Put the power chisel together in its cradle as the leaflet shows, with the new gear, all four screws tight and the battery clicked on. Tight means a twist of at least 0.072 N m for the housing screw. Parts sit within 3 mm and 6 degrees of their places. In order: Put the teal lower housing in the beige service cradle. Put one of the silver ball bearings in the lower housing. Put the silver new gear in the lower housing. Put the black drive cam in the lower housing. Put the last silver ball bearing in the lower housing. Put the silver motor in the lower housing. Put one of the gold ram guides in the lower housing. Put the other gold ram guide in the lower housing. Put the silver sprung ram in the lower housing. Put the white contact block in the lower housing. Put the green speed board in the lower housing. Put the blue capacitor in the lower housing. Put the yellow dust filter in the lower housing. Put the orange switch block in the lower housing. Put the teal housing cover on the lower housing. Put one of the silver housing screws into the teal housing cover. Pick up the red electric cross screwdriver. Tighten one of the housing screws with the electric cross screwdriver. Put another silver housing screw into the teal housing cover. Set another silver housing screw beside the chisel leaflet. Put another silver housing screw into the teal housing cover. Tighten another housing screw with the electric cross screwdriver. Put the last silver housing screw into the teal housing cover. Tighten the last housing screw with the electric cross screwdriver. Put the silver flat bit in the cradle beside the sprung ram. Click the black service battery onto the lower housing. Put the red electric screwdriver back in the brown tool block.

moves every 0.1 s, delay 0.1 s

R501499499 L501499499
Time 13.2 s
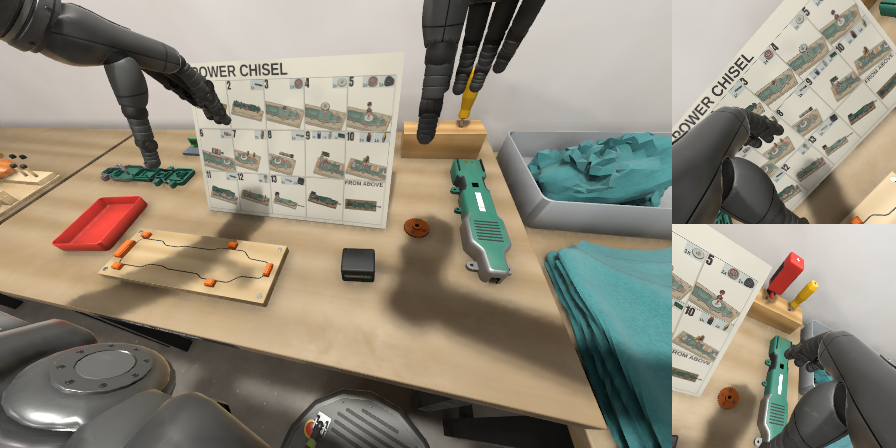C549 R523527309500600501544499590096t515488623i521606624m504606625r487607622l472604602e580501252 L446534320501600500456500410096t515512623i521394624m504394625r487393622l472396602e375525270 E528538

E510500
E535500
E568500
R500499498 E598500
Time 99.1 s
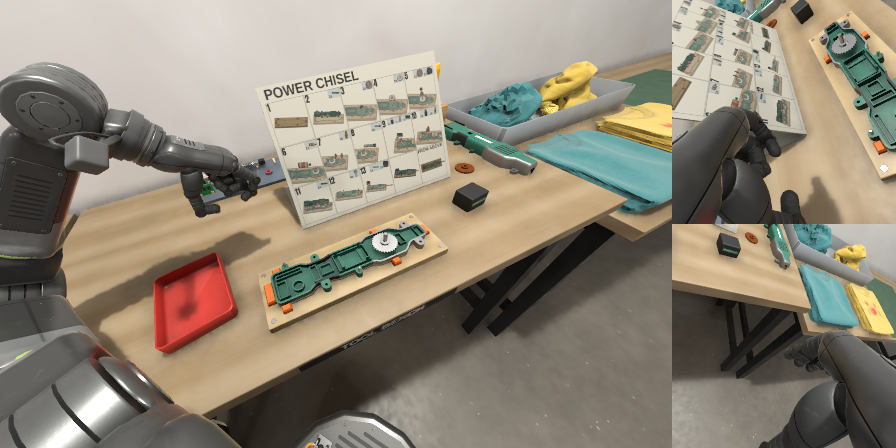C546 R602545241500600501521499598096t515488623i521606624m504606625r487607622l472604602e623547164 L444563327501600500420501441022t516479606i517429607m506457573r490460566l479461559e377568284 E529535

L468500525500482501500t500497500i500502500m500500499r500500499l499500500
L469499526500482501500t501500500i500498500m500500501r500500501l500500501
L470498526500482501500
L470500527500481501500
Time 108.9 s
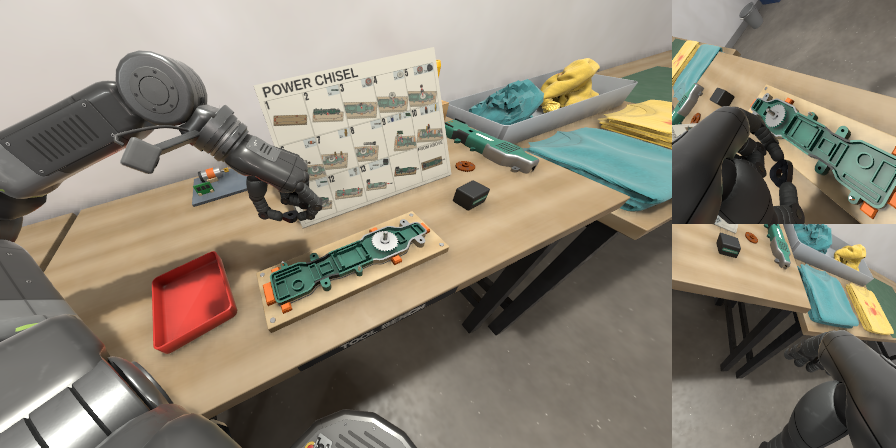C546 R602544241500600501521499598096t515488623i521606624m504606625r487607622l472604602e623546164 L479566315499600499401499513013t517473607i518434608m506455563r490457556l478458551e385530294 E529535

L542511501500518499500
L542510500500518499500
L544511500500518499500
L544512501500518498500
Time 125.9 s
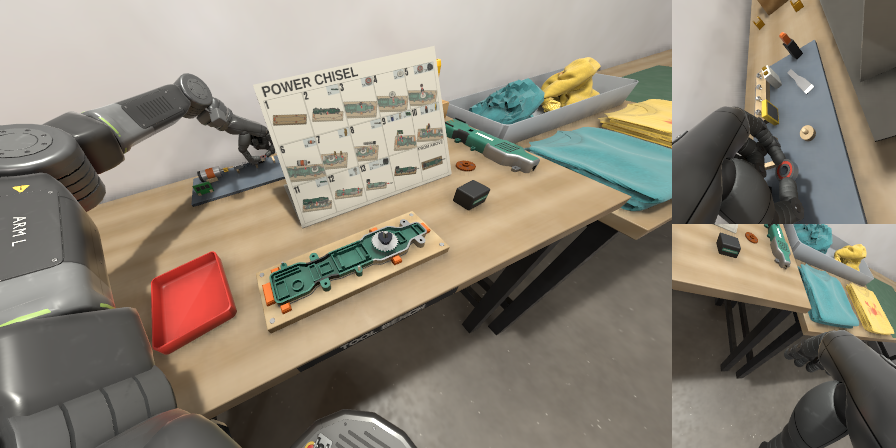C546 R602544240500600500521500598096t515488623i521606624m504606625r487607622l472604602e623546164 L437582398501600500423501436007t518469607i518439608m506455562r489458556l478458551e401532310 E529535

L487480484500503500500
L481470477500505500500
L480467471500506500500
L484470462500506500500
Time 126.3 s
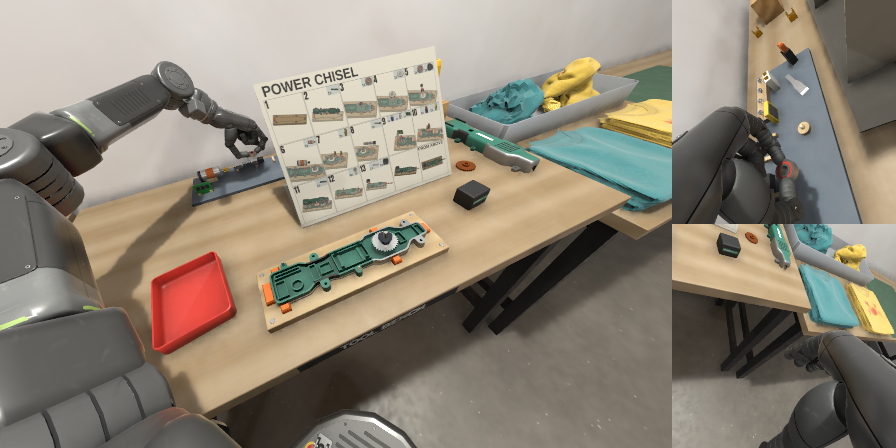C546 R602544240500600500521500598096t515488623i521606624m504606625r487607622l472604602e623546164 L430572390501600500420501441007t518469607i518439608m506455562r489458556l478458551e393531303 E529535

L489477454499507501500
L494485449499507501500
L498489446499507500500
L501493447499507500500
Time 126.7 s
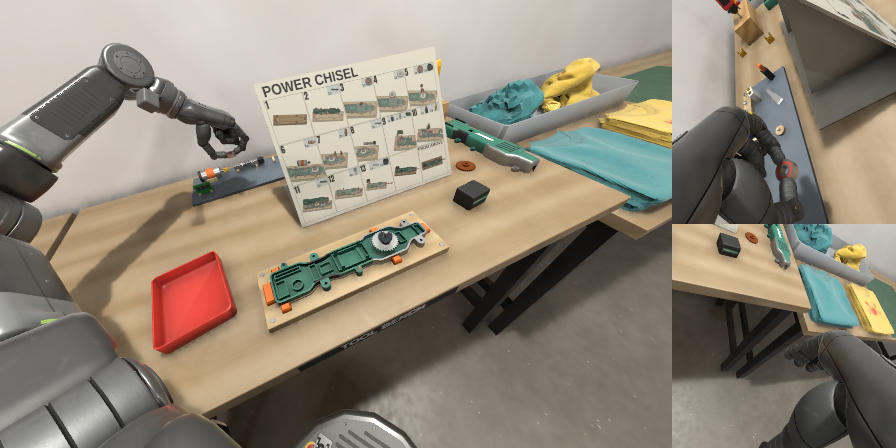C546 R602544241500600500521500598096t515488623i521606624m504606625r487607622l472604602e623546164 L427565370501600500414501448007t518469607i518439608m506455562r489458556l478458551e381541292 E529535

L502493448499508500500
L502493449499508500500
L503493449499508500500e493534488
L511495450499509500500
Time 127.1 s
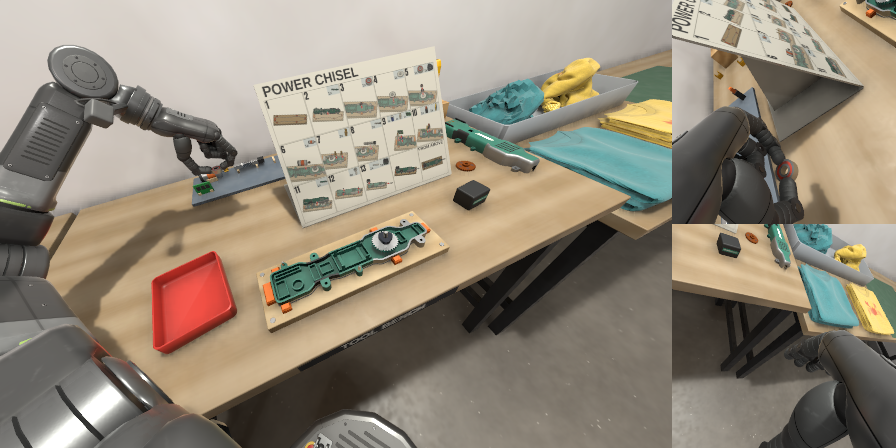C546 R602544241500600500521500598096t515488623i521606624m504606625r487607622l472604602e623546164 L428563349501600501409501458007t518469607i518439608m506455562r489458556l478458551e376558286 E529535

L521497453499511501500
L532498459499513501500
L539498464498514500500
L543498466498514500500
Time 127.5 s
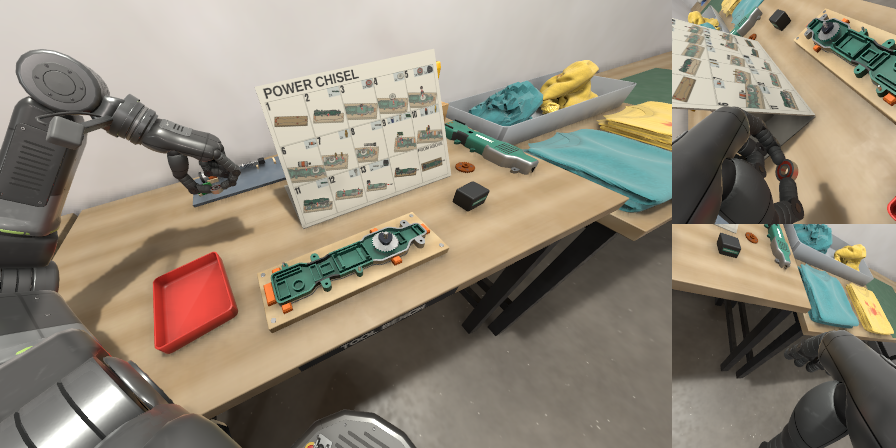C546 R602545241500600500521500598096t515488623i521606624m504606625r487607622l472604602e623547164 L440562333500600500403500474007t518469607i518439608m506455562r489458556l478458551e376561285 E529535

L544498465499514500500
L544498465499514499500
L545499467499514499500
L548504474499515499500t498497499i501506497r500499500
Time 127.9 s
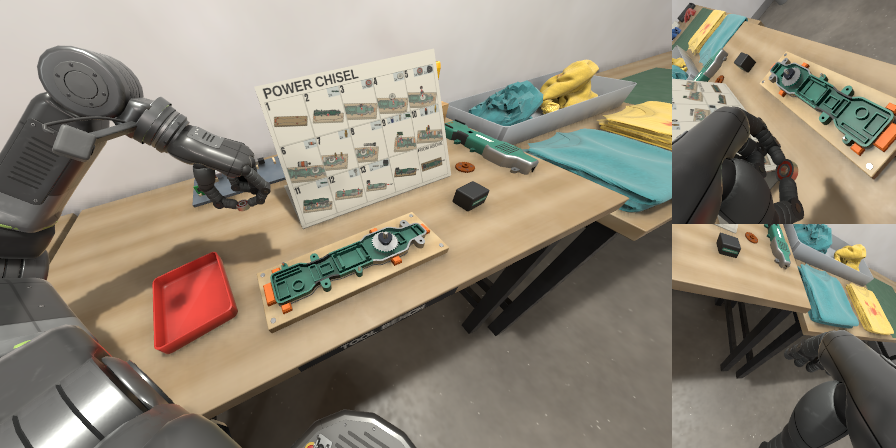C546 R602545241500600501521499598096t515488623i521606624m504606625r487607622l472604602e623547164 L458562319500600500400500494007t518469607i518439608m506455562r489458556l478458551e377552287 E529535

L551510482499515498500e512458513
L551513491499515497500
L551513497499515497500
L553512502499515497500
